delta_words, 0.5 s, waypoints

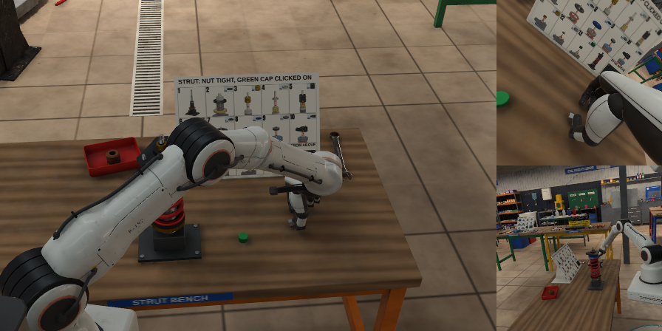R 154 1158 1208, 0 100 -3, -14 3 99, 14, tips 25 42 154, 24 91 156, 9 62 105, -14 57 94, -31 56 84. Base. Camera 1861, 1 63 78, 100 -2 0

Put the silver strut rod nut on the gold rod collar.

R left 12 up 19 near 5 ccw 2 open 1t500500500i500500500m500501500r500500500l500499500 B500500500
